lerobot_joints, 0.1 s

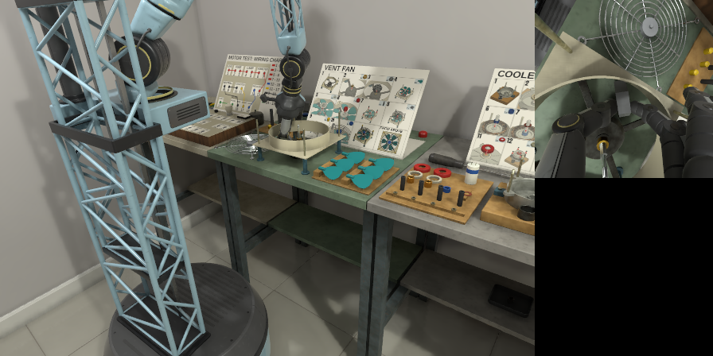R joints 52 37 17 135 34 16 -96, 459 -184 869, 15 30 -94, 89 37 26, 15, tips 0 -20 175, 30 101 174, 0 18 177, -30 101 172. Torso joints 555. Camera -541 -923 1322, 68 58 -45, 61 -79 -8
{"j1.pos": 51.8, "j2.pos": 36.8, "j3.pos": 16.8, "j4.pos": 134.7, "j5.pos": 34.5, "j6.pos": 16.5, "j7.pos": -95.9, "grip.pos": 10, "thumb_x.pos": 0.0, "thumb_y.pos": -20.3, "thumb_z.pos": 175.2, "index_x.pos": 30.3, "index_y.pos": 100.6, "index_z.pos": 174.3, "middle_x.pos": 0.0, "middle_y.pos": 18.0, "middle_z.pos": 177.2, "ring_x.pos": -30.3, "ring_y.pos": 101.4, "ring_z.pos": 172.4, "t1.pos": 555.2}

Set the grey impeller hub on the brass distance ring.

{"j1.pos": 59.7, "j2.pos": 37.3, "j3.pos": 23.7, "j4.pos": 136.7, "j5.pos": 39.6, "j6.pos": 12.8, "j7.pos": -104.6, "grip.pos": 0, "thumb_x.pos": 0.0, "thumb_y.pos": -9.3, "thumb_z.pos": 171.1, "index_x.pos": 30.3, "index_y.pos": 100.3, "index_z.pos": 174.5, "middle_x.pos": 0.0, "middle_y.pos": -0.4, "middle_z.pos": 169.8, "ring_x.pos": -30.3, "ring_y.pos": 96.0, "ring_z.pos": 175.4, "t1.pos": 555.3}
